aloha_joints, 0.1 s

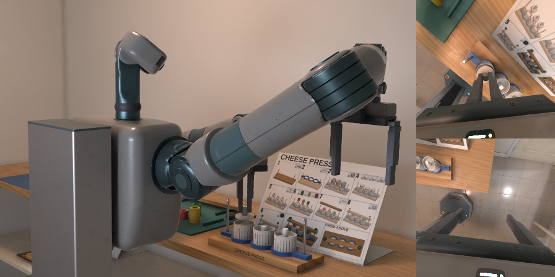R joints 17 118 4 120 -55 94 -152, 352 -482 330, 0 0 -100, 0 -100 0, 128. L joints 80 17 -70 112 -93 109 -36, 509 16 127, 0 0 -100, 79 -61 0, 17. Torso joints 705. Base. Camera -814 -1181 592, 69 71 -14, 72 -70 1
[1.401, 0.305, -1.229, 1.949, -1.627, 1.894, -0.622, 0.13, 0.297, 2.068, 0.071, 2.098, -0.961, 1.644, -2.649, 1.00, 0.705, 0.000, 0.000, 0.000]

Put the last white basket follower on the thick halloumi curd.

[1.396, 0.306, -1.232, 1.951, -1.631, 1.892, -0.622, 0.08, 0.297, 2.068, 0.071, 2.098, -0.962, 1.644, -2.649, 1.00, 0.705, 0.000, 0.000, 0.000]
